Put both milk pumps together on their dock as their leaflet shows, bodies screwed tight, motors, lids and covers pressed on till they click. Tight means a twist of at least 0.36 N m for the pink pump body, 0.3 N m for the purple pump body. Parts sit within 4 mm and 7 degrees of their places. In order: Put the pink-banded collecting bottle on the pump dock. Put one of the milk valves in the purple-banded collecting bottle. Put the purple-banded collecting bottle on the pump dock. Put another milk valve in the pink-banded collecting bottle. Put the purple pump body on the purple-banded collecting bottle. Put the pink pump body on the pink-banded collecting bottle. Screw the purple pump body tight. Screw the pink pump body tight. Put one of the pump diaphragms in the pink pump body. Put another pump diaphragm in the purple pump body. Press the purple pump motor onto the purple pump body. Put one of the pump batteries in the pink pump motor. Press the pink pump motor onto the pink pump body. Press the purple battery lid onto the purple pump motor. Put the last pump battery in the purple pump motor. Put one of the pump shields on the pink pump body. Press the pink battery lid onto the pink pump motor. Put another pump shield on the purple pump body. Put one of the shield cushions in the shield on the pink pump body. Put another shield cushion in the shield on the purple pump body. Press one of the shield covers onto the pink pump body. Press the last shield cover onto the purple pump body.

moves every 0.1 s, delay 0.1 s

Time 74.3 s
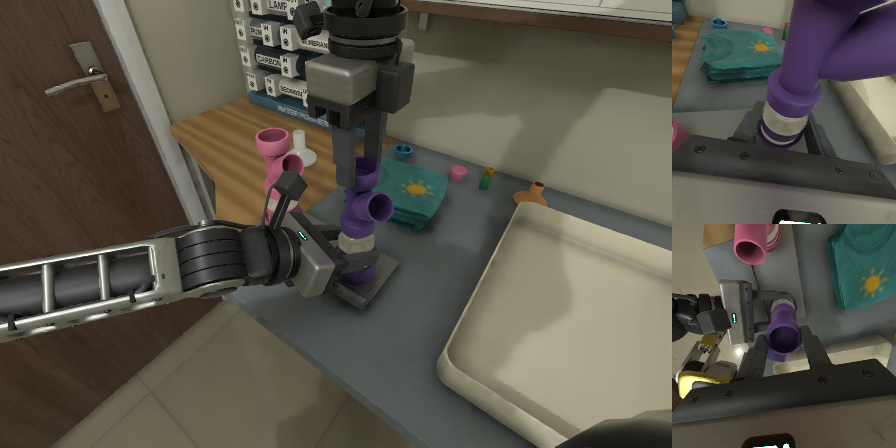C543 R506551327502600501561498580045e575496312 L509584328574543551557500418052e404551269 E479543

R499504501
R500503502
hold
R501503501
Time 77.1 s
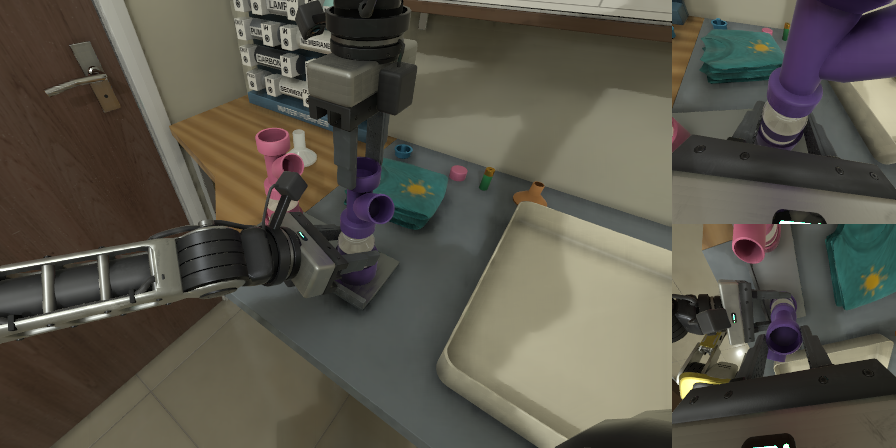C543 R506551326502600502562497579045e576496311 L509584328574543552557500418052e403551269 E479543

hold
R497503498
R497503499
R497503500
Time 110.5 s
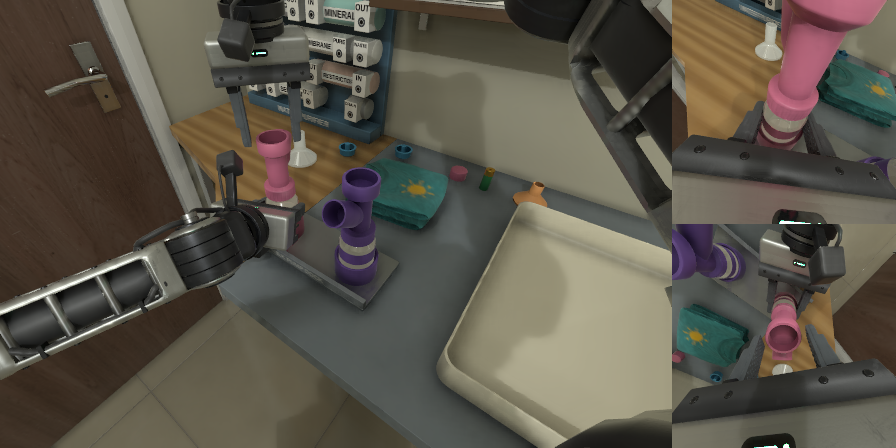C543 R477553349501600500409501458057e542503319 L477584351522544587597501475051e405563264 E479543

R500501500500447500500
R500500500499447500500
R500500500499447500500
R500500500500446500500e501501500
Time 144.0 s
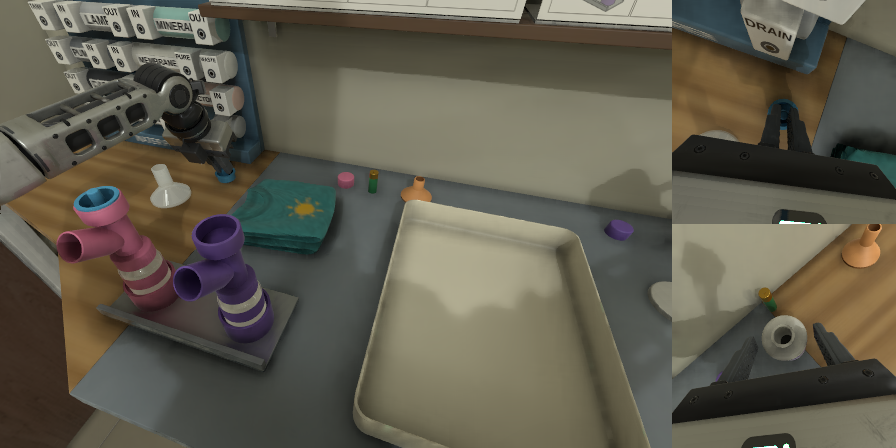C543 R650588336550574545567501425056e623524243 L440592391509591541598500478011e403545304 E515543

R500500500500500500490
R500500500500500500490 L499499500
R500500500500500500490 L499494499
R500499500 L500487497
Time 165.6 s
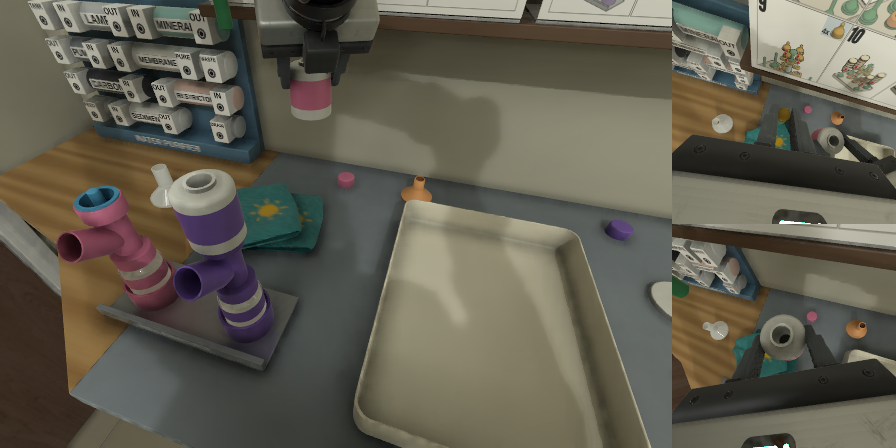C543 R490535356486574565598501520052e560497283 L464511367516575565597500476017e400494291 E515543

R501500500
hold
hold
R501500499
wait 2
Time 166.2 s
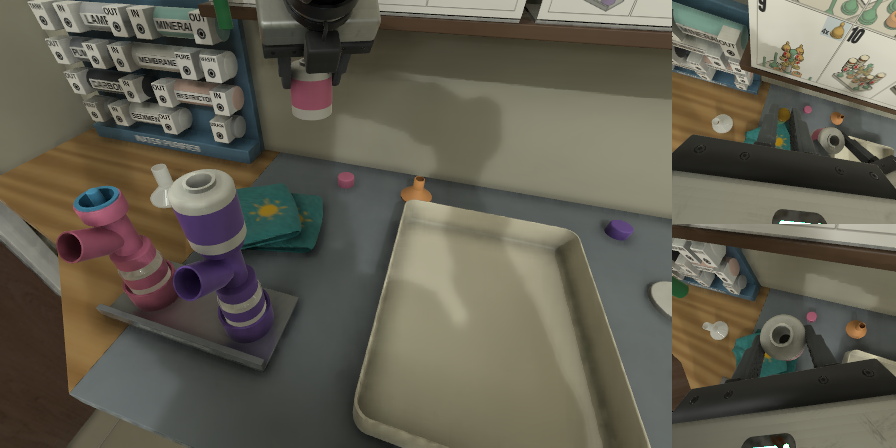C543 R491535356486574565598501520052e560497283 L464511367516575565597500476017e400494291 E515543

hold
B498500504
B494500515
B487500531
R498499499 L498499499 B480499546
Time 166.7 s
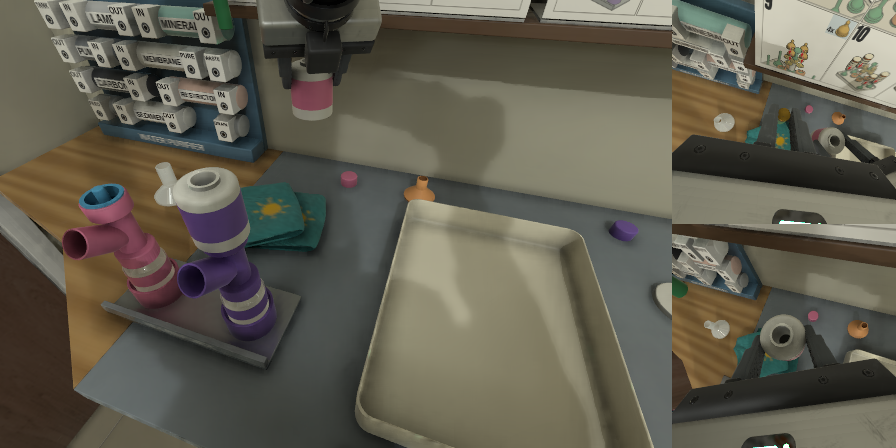C543 R491535356486574565598501520052e559497282 L464511367516575565597501476017e398494288 E515543

L497499498 B475499558
R498499498 B473498565
B472498568
B472498566
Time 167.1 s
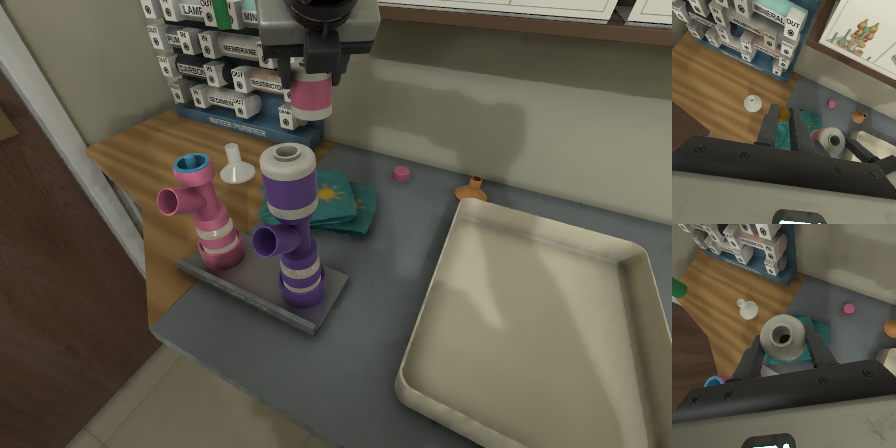C543 R490535356486574565598500520052e558497283 L463511367516574565597500476017e397494287 E515543

B475499560
B479499551
B484499539
R502500501 B490499523
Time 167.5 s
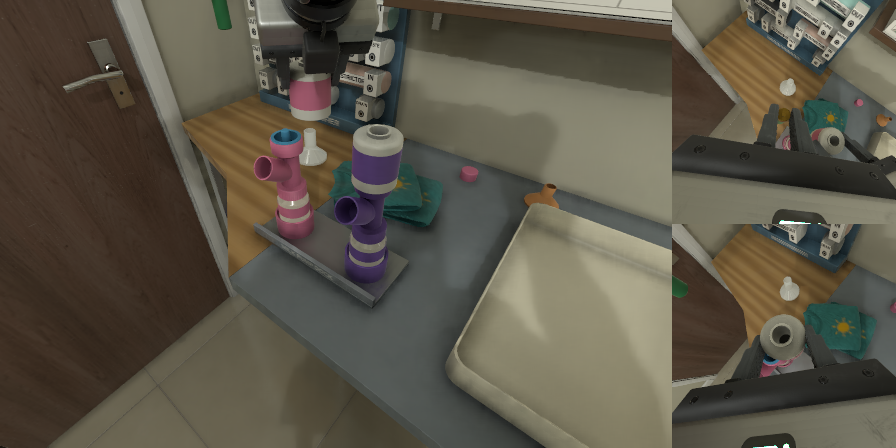C543 R490535356486574566598500520052e559497283 L463511367516574565597500476017e399494289 E515543

L502500501 B497500508
R503500501
hold
R500500500
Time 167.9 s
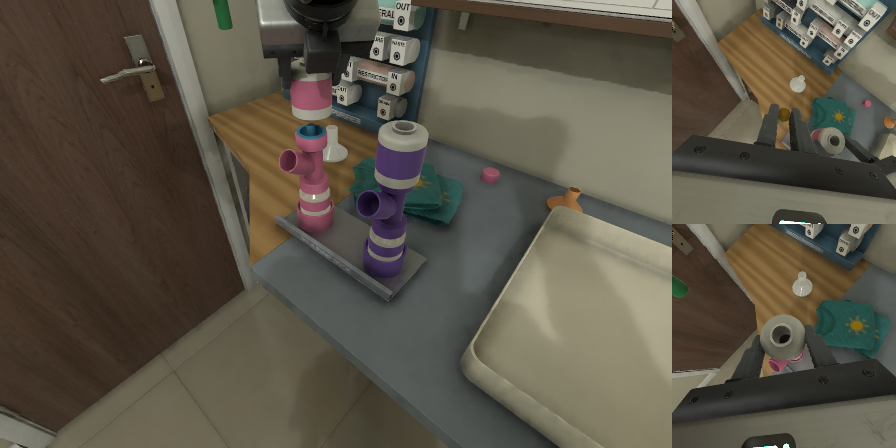C543 R491535356486574565598501520052e560497282 L463511367516575565597500476017e400494291 E515543

hold
hold
hold
hold
R499503500
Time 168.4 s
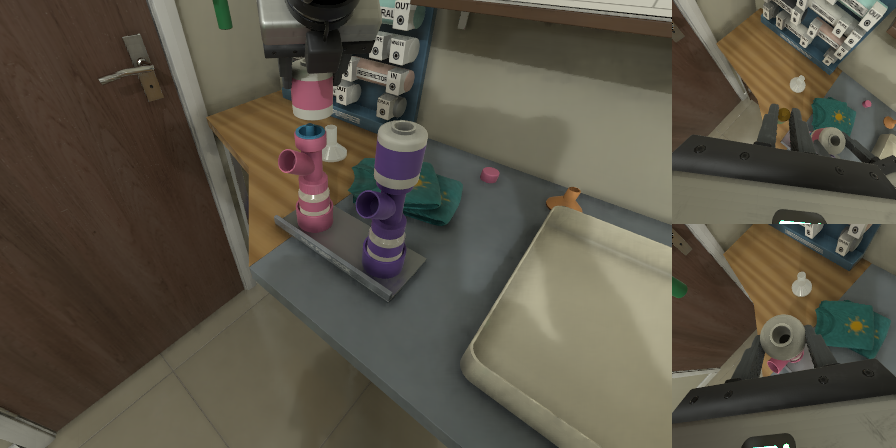C543 R491535356486574565598501520052e560497283 L463511367516575565597500476017e400494291 E515543

R497506500
R496510500500500499500
R497513500
R499515500
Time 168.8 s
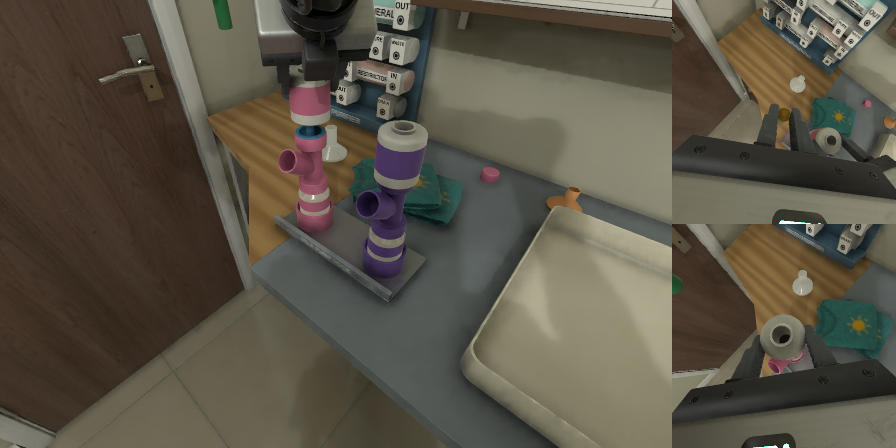C543 R490538356487574565598500520052e559499283 L463511367516575565597500476017e400494291 E515543

R500515500
R500513500
R500511499
R500507499
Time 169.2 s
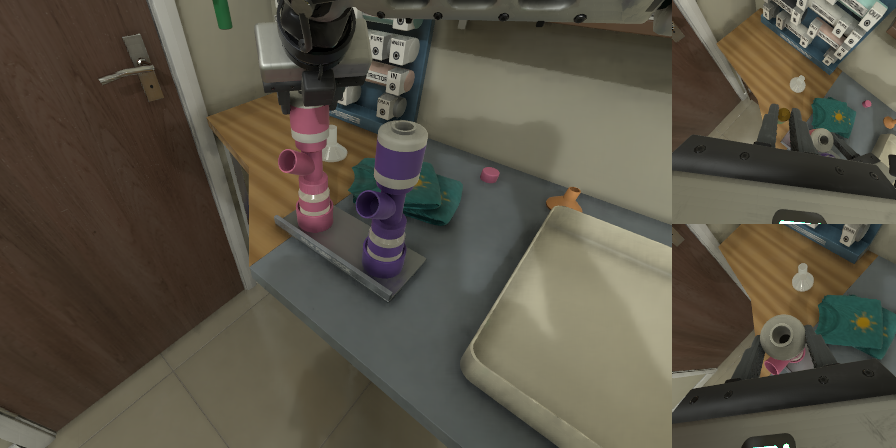C543 R489544356487574566598500520052e560501284 L463511367516575565597500476017e400494291 E515543

R500507500
hold
hold
R500504500497500499500
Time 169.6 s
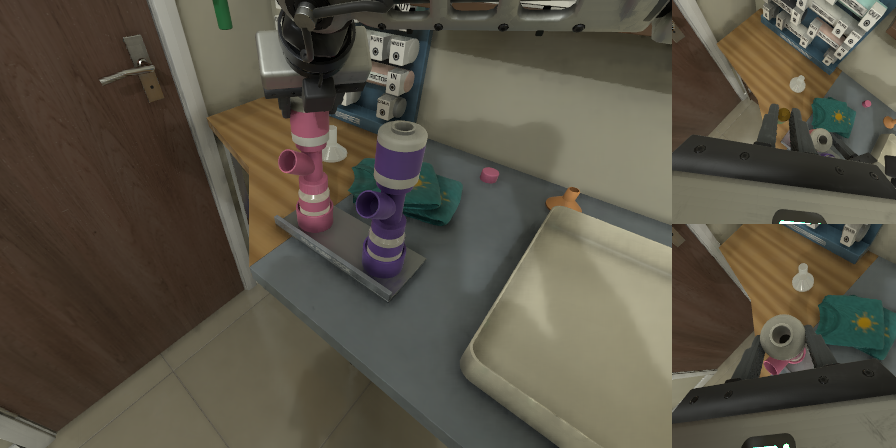C543 R489544356487574566598500520052e560501285 L463511367516574565597500476017e400494291 E515543

R500501499497500499524
R500500499
R500499499498500500500
hold
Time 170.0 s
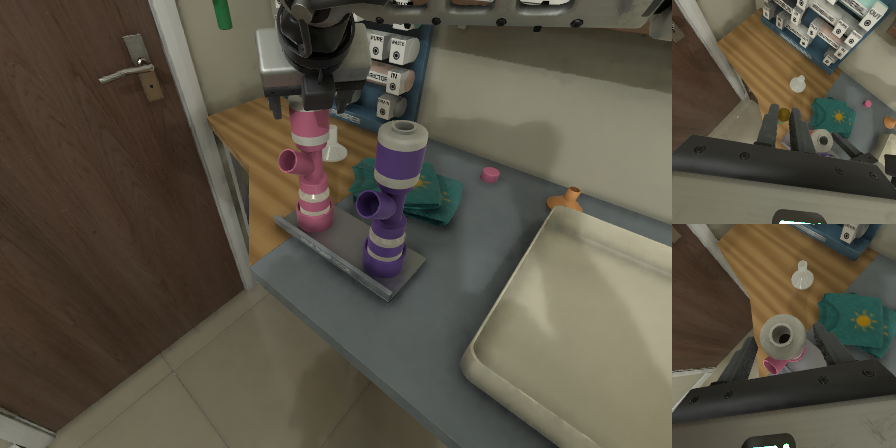C543 R490544356487576564598500520076e559501284 L463511367516575565597500476017e400494291 E515543

R499499500
R500492500
R501482498
R506472493500501500500
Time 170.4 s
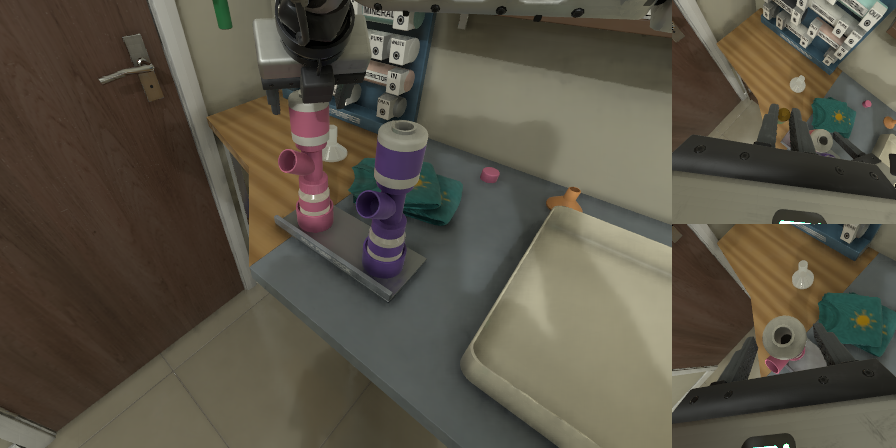C543 R490540355487576564598500520076e559499284 L463511367516575565597500476017e400494291 E515543

R511468487499503500466 L502501499
R523472480498506500500 L509504496500502500500
R535480474497508500500 L519507492500504500500
R545489473497511501500 L529511489500505500500
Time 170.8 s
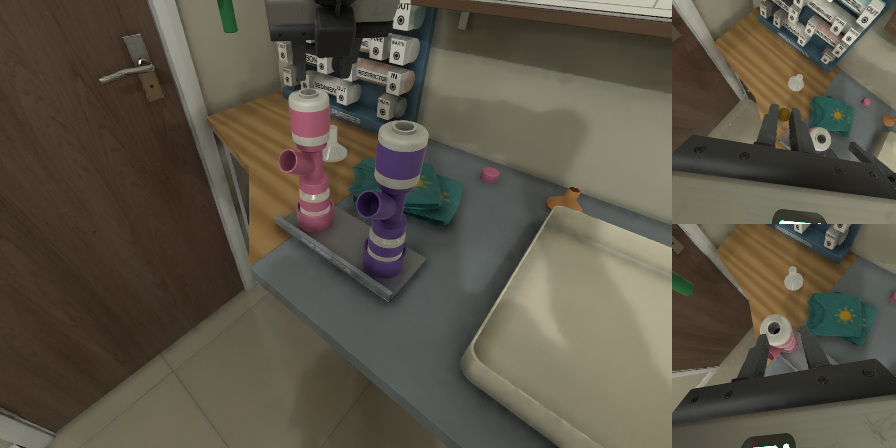C543 R499528347492577563599500512042e567492278 L468513365518575564596500473017e401494292 E515543

R551496474496512501500 L536513486500506500500
R553503476496512500500 L538514485500507500500e513494507
R554509477496512500500 L538513485500508499500e514493506
R555513479497512500500 L531511487500506499500
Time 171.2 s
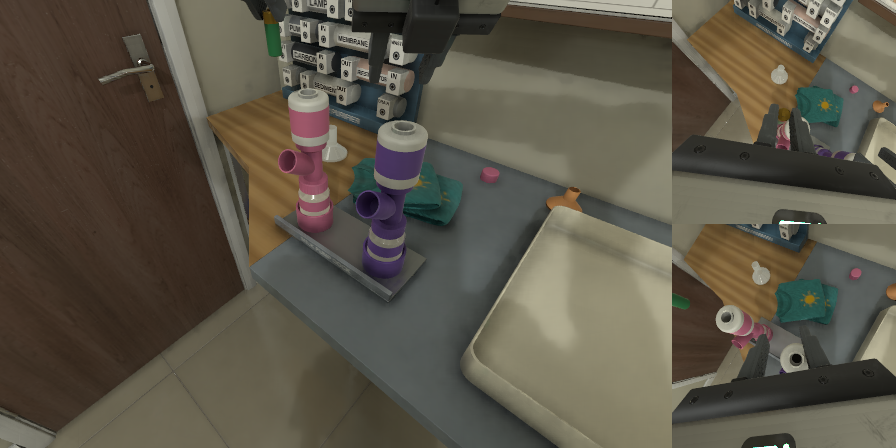C543 R522529336502580559600502494042e585490270 L484518359524574562593500463017e406492295 E515543

R555516481497512500500e537504477 L522509490500504500500
R555517482497512500500 L512505495500503500500
R554516483497511499500
R554517484498511499500
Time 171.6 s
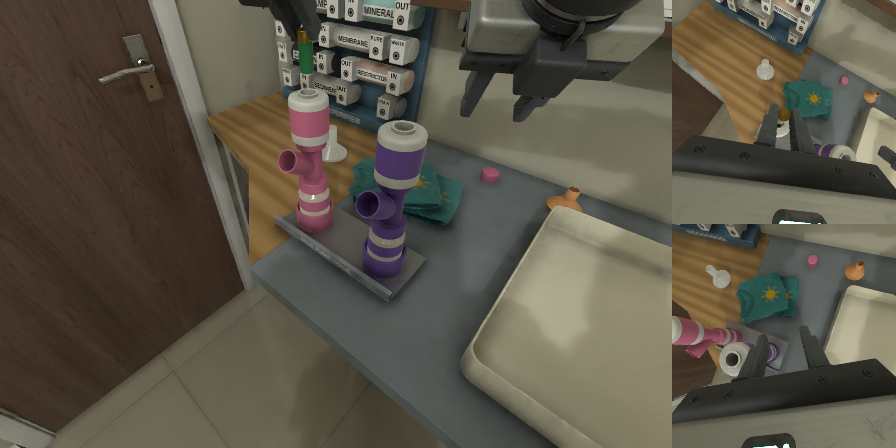C543 R546536328512582555597501477042e601493260 L490521356527574561591500459017e409491296 E515543

R555518485498511500500
R555517486498511500500
R555517486498511499500e525515471
R554517487499511499500e523516470
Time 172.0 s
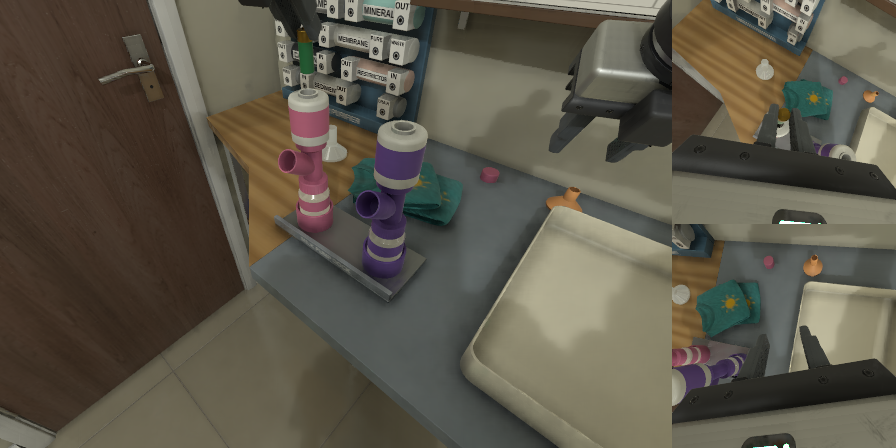C543 R571543321521584551592500461042e614500247 L490521356527574561591500459017e409491296 E515543

R554517488499510499500e521518470
R555518488499510499500e518519470
R554518488500510499500
R554518488500510498500
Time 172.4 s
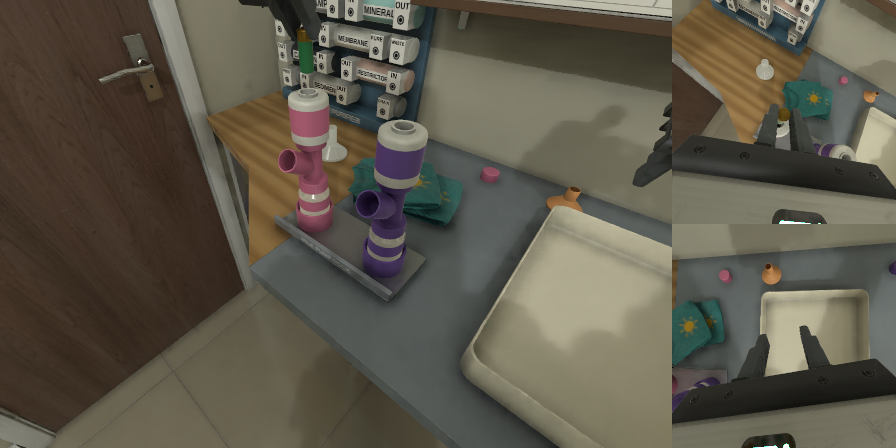C543 R595551316529584546585499447042e622509233 L490521356527574561591500459017e409491296 E515543

R555519489500511498500
R554518489500511499500
R554518488500510499500
R554518488500510498500
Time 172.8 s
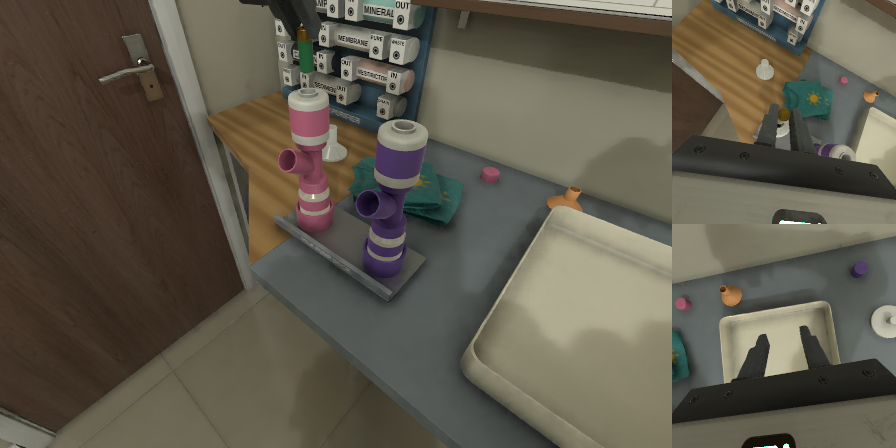C543 R619559311538583541576498435042e626518222 L490521356527574561591500459017e409491296 E515543

R554518489501510498500
R555517489501510498500e502510483
R555517489501510498500e501507486
R554516489501510498500e500505490
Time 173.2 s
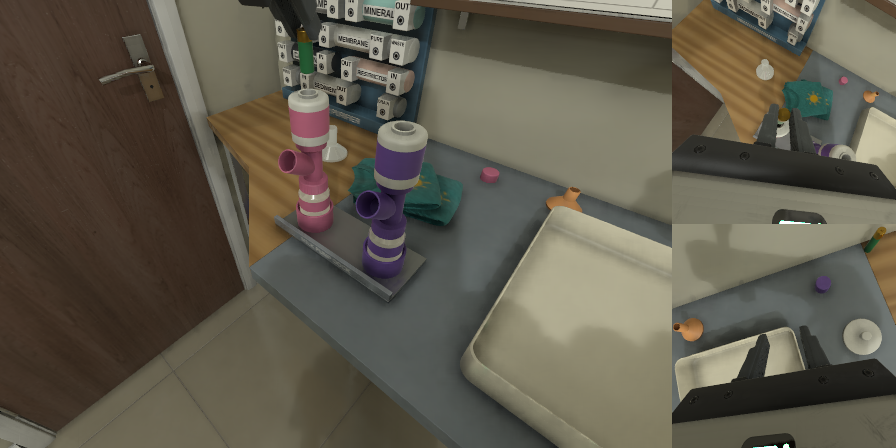C543 R643568306546582535565497424042e627524215 L490521356527574561591500459017e409491296 E515543

R554515488501511498500
R555513488502511497500
R555513487502510497500
R555512487502510497500
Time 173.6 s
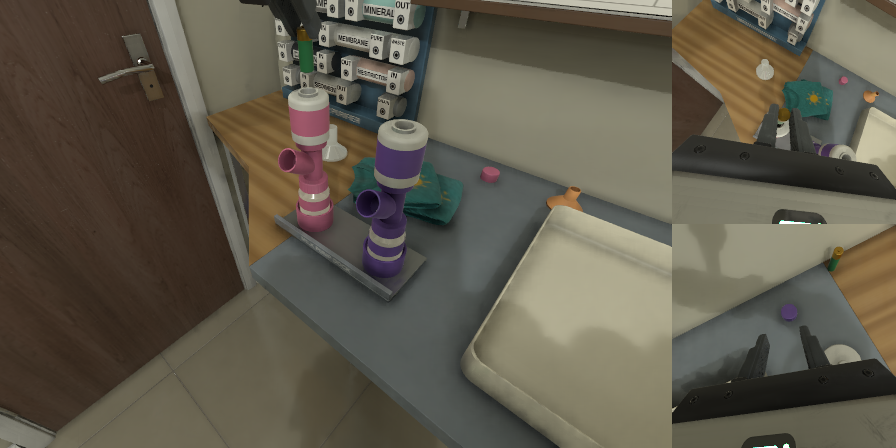C543 R668574300554579529551496414042e628526213 L490521356527574561591500459017e409491296 E515543

R555511487503511497500
R554510487503511497500 L500500500
R552509487502510497500
R543507490502508497500
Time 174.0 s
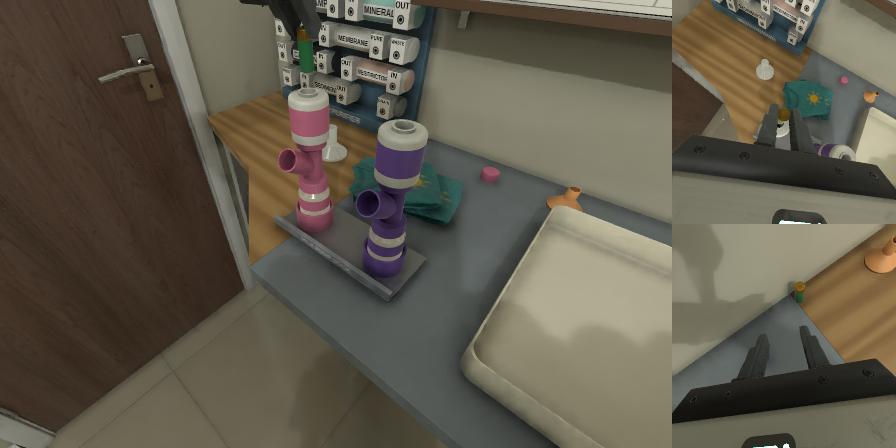C543 R692578294561576522537497407042e628526218 L490521356527574561591500459017e409491296 E515543

R531504493502506498500
R516501497
R504500500501501499500
hold
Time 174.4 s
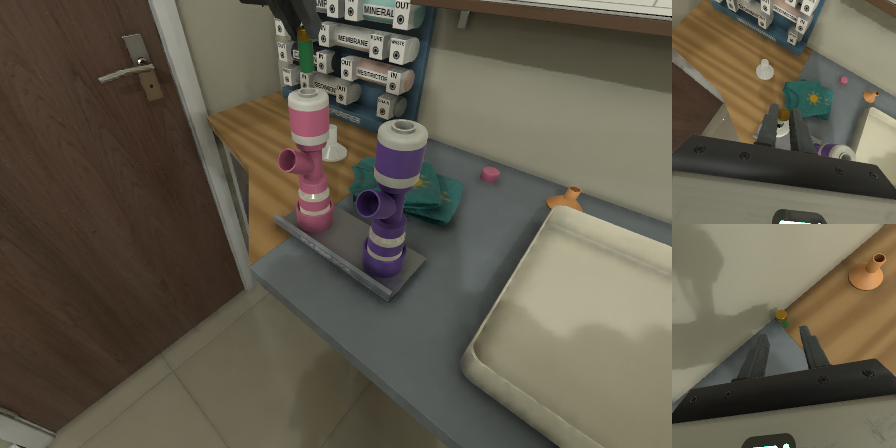C543 R701580292564575520531499405042e628527221 L490521356527574561591500459017e409491296 E515543

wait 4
R500500501
hold
hold
hold
R507501503 L500502499
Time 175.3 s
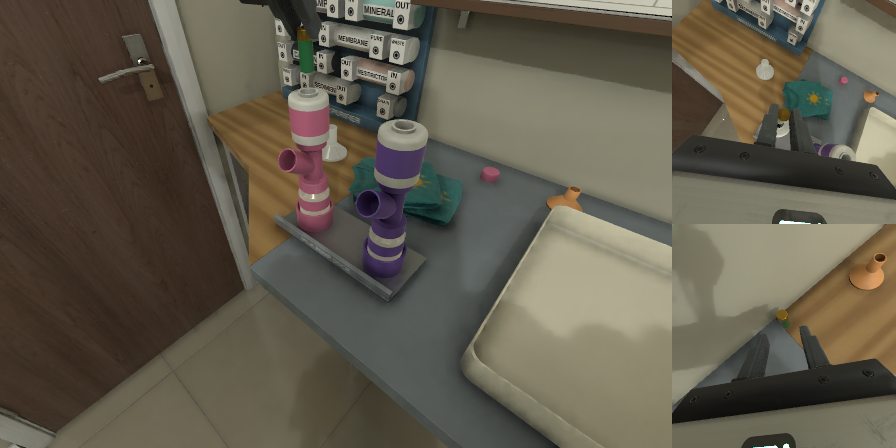C543 R701580292564574520531499405042e627527221 L490521356527574561591500459017e409491296 E515543

R514503505501500501500 L500505499
R517506506 L500509499499500501500
R517507506 L500513499
R512509504 L500518499
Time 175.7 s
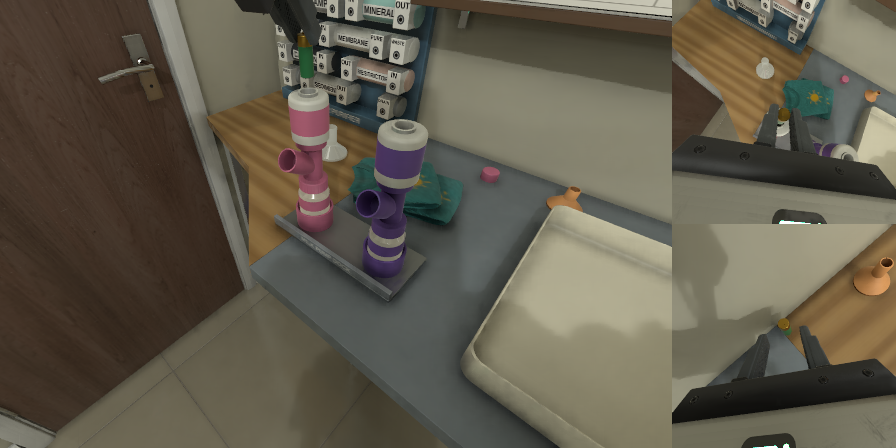C543 R707582294563575520531500405042e627528229 L490523356527575561591501459017e408492297 E515543

R506511502 L500522500
R502509500e499501506 L500522500
R500507500500500500460 L500520500
R500503500501500500460 L500514500
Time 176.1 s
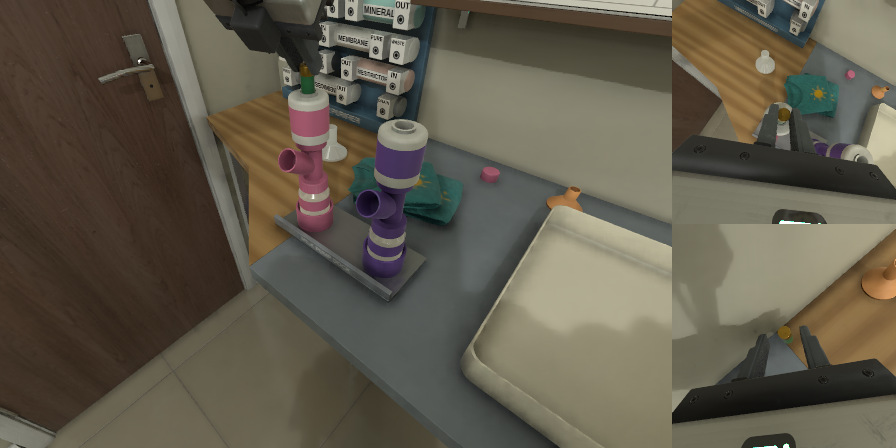C543 R709586295563575520531500405042e626529232 L490533355526575561591501459017e407495298 E515543

R500502500500500500460 L500508500
R500501500500500500486 L500504500
R500500500 L500501500500500500526
R498496498
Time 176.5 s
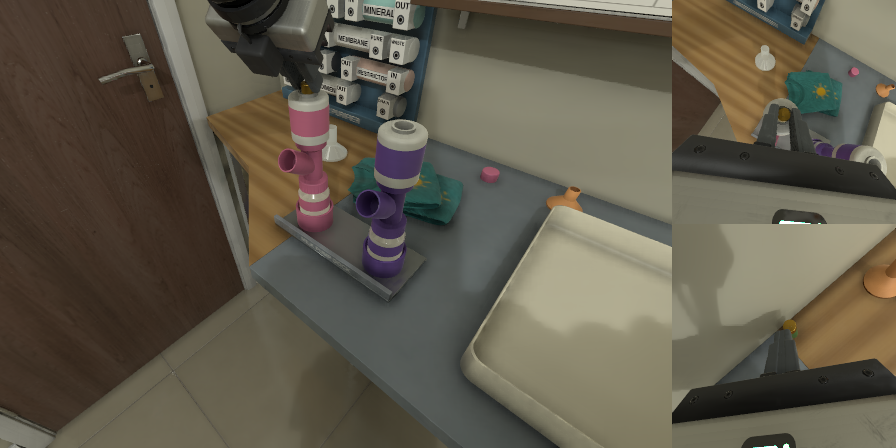C543 R709586295563574521531500405000e626529232 L490536356527575561591501459021e407496299 E515543

R493491498 L500499499
R481487498 L500493499e501494497
R470484499 L498485499
R459484503 L494478498
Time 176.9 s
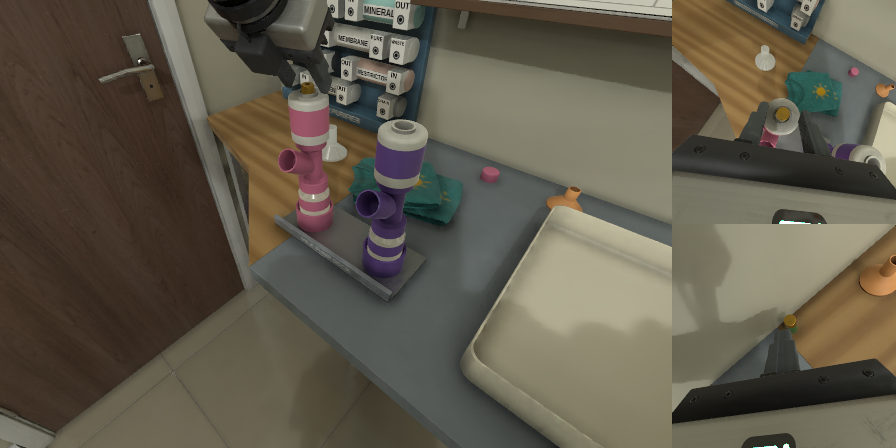C543 R703582294563574521531500405000e627526224 L490534355527575561591501459043e407495298 E515543

R451485507499499501500 L488475498
R447483509499498501500 L478477501
R447481509499498501500 L470481504
R447480508499498501500 L471487506
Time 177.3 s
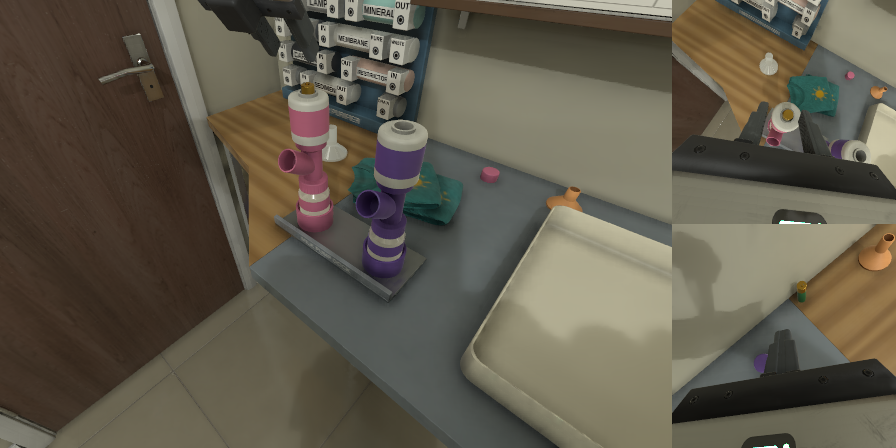C543 R682575297562575522533500406000e627525216 L483524355527575561591501459043e401496294 E515543

R447479507499497501500 L477491506
R448477506499495502500 L488496503e495500495
R448475505499494502500 L496499501
R448474504498494502500e499489504
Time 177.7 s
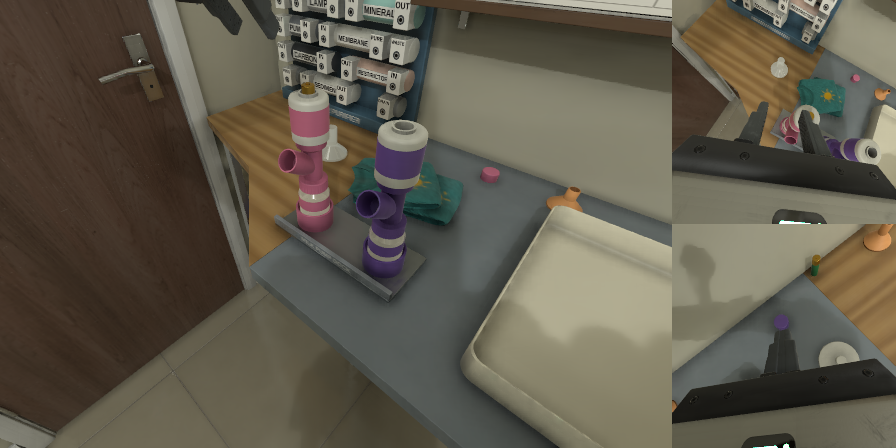C543 R659565300560576525539499408000e627524214 L475521357527575561591500459043e398497291 E515543

R448473504498493502500
R449472504498492503500
R449472503497491503500
R449471503497490503500
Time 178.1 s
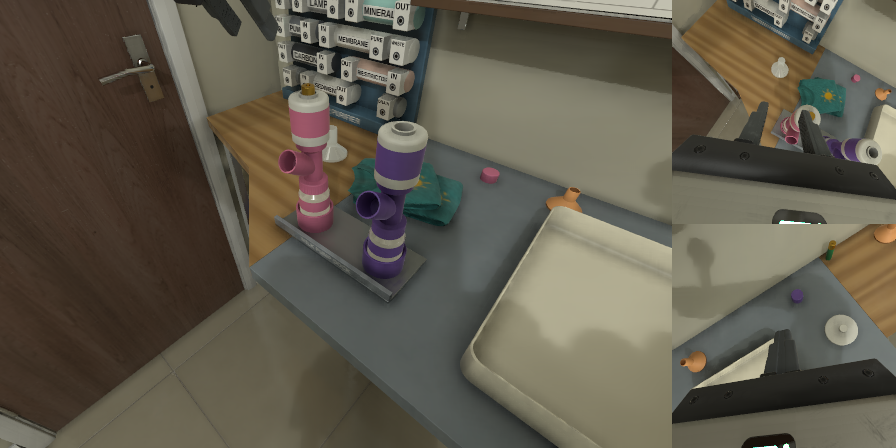C543 R636553301555578529549498413000e627519218 L474521357527575561591501459043e398497291 E515543

R449471503498488503500
R449471503498487503500e494478513
R448472504498486503500
R447472506498485503500
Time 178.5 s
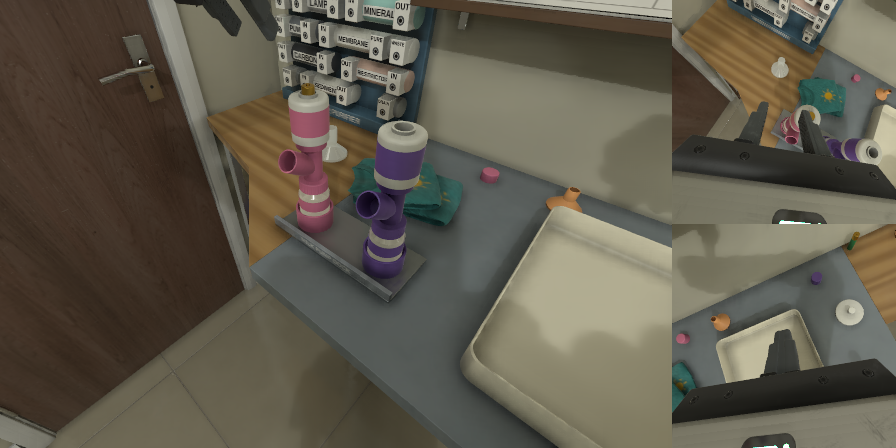C543 R614540302546581536564498423000e624510223 L474521357526575561591501459043e398497291 E515543

R446474507498484503500
R446476508499483502500
R445478510500482502500e486476519
R444480512500482502500e484476520
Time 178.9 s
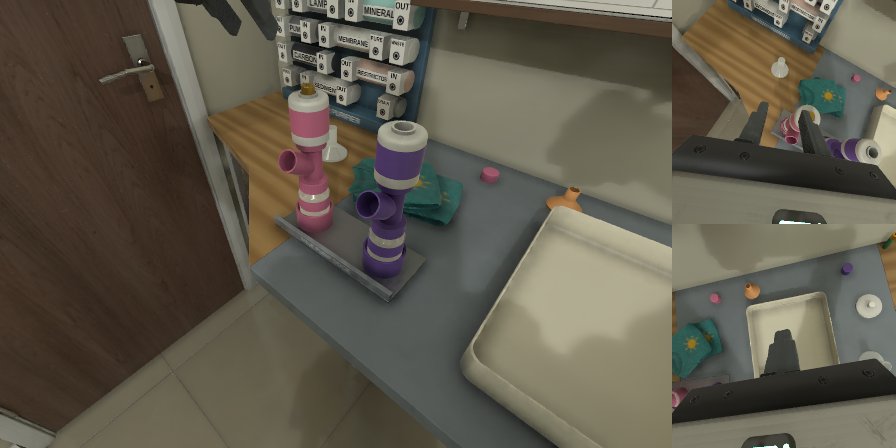C543 R590529305534583545581499441000e619500232 L474521357526575561591501459043e398497291 E515543

R444482513501481502500e482479522
R444486515502480502500
R444488517502480501500
R443491519502481500500
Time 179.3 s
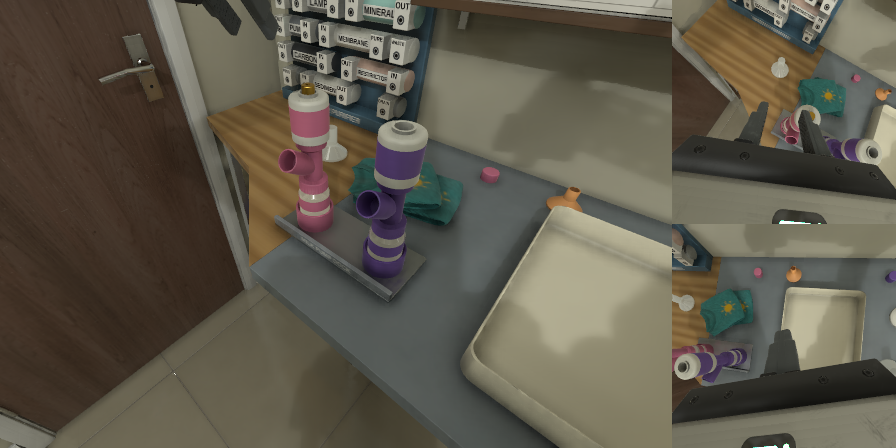C543 R565521312518582554594502467000e611492243 L474521357526575561591501459043e398497291 E515543

R443494521503481500500e477488527
R444497522505481501500e477491525 L500500500
R445499522505481500500
R446501523505482500500
